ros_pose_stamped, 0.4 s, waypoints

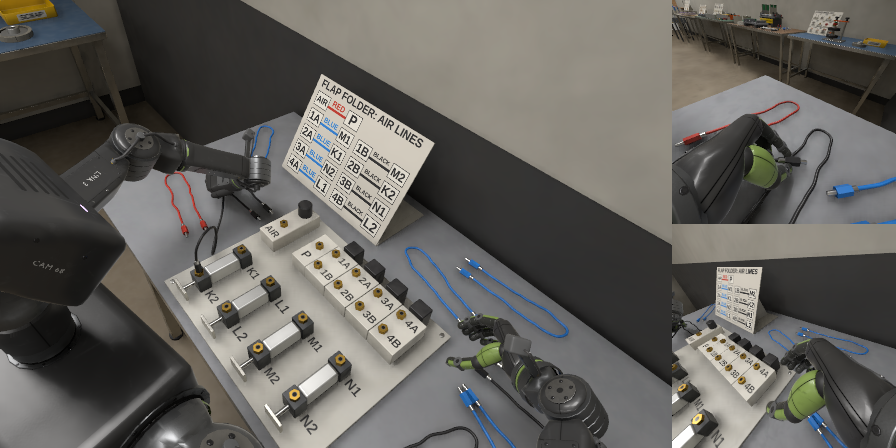R 469 -332 158, -11 67 -73, 99 17 1, 60, tips 15 10 125, 21 84 125, 4 85 125, -12 85 122, -28 87 110. L 590 434 21, 45 45 -77, 71 -70 0, 0, tips 9 -33 124, 17 -53 124, 7 -44 64, -10 -42 57, -21 -41 52. Base. Camera 15 -362 826, 58 40 -71, 61 -79 6
right_pose: {position: {x: 0.4689, y: -0.3325, z: 0.1577}, orientation: {x: -0.599, y: -0.712, z: -0.239, w: 0.278}}
right_gripper: {position: 0.0597}
right_thumb: {thumb_x: 0.0150, thumb_y: 0.0097, thumb_z: 0.1246}
right_index: {index_x: 0.0208, index_y: 0.0844, index_z: 0.1254}
right_middle: {middle_x: 0.0041, middle_y: 0.0845, middle_z: 0.1253}
right_ring: {ring_x: -0.0124, ring_y: 0.0852, ring_z: 0.1216}
right_little: {little_x: -0.0279, little_y: 0.0869, little_z: 0.1096}
left_pose: {position: {x: 0.5904, y: 0.4340, z: 0.0210}, orientation: {x: -0.870, y: -0.362, z: -0.310, w: 0.129}}
left_gripper: {position: 0.0005}
left_thumb: {thumb_x: 0.0094, thumb_y: -0.0330, thumb_z: 0.1235}
left_index: {index_x: 0.0174, index_y: -0.0534, index_z: 0.1244}
left_middle: {middle_x: 0.0068, middle_y: -0.0437, middle_z: 0.0639}
left_ring: {ring_x: -0.0098, ring_y: -0.0416, ring_z: 0.0570}
left_little: {little_x: -0.0214, little_y: -0.0411, little_z: 0.0520}
base: {forward: 0.0000, left: 0.0000, turn_left: 0.000}

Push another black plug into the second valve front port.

right_pose: {position: {x: 0.4689, y: -0.3327, z: 0.1578}, orientation: {x: -0.599, y: -0.712, z: -0.239, w: 0.278}}
right_gripper: {position: 0.0599}
right_thumb: {thumb_x: 0.0152, thumb_y: 0.0096, thumb_z: 0.1246}
right_index: {index_x: 0.0208, index_y: 0.0841, index_z: 0.1254}
right_middle: {middle_x: 0.0041, middle_y: 0.0847, middle_z: 0.1253}
right_ring: {ring_x: -0.0125, ring_y: 0.0853, ring_z: 0.1216}
left_pose: {position: {x: 0.5834, y: 0.4270, z: 0.0520}, orientation: {x: -0.870, y: -0.362, z: -0.310, w: 0.129}}
left_gripper: {position: 0.0000}
left_thumb: {thumb_x: 0.0183, thumb_y: -0.0647, thumb_z: 0.1098}
left_index: {index_x: 0.0219, index_y: -0.0251, index_z: 0.1085}
left_middle: {middle_x: 0.0067, middle_y: -0.0444, middle_z: 0.0632}
left_ring: {ring_x: -0.0106, ring_y: -0.0423, ring_z: 0.0558}
left_little: {little_x: -0.0214, little_y: -0.0421, little_z: 0.0510}
